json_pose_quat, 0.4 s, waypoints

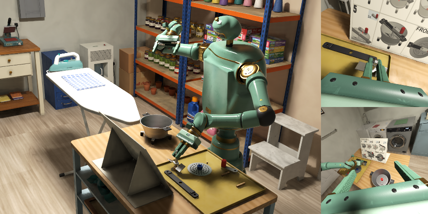R 411 -90 452, 58 67 -46, 73 -68 -7, 110. L 531 377 88, 73 22 -64, 29 -96 0, 12. Base. Camera 1212 1718 967, -37 -84 -39, -92 39 4
{"right": {"position": [0.411, -0.090, 0.452], "rotation": [0.235, -0.790, -0.322, -0.465], "gripper": 0.110}, "left": {"position": [0.531, 0.377, 0.088], "rotation": [0.061, -0.897, -0.133, -0.418], "gripper": 0.012}, "base": [0.000, 0.000, 0.000]}

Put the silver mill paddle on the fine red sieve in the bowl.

{"right": {"position": [0.411, -0.090, 0.453]}, "left": {"position": [0.531, 0.376, 0.134], "rotation": [0.062, -0.896, -0.132, -0.419], "gripper": 0.000}}
